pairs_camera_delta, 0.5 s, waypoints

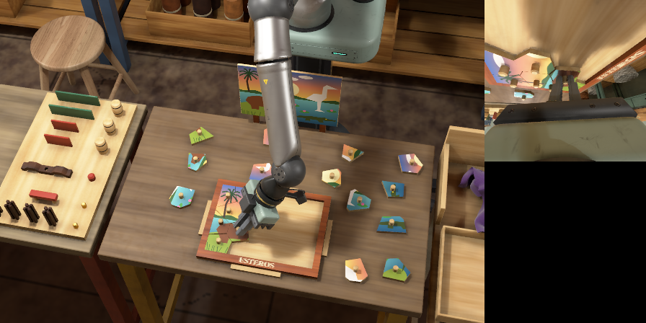R -5 160 1665, -48 63 61, 29 77 -57, 11. Base. Camera 1480, -5 -58 -81

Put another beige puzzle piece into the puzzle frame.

position x=+0 y=+0 z=+0 rotation rx=+0.0 ry=+0.3 rz=+0.4 grip=+17 | base forward=+0 left=+0 turn_left=+0.0
